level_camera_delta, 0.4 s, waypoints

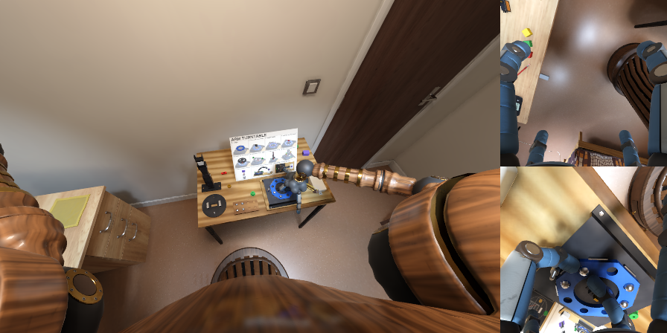R 250 927 439, -2 100 9, -98 0 -18, 23, tips 0 -21 162, 137 0 165, 0 21 162, -136 0 166. L -662 567 -194, 1 100 0, 19 -1 98, 195, tips 0 110 179, 110 0 179, 0 -110 179, -110 0 179. Base. Camera 988, 0 84 55, 100 0 0

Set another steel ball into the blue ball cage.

R500475500500500500501t500500500i508500493r490500492 L500500500 B500500500
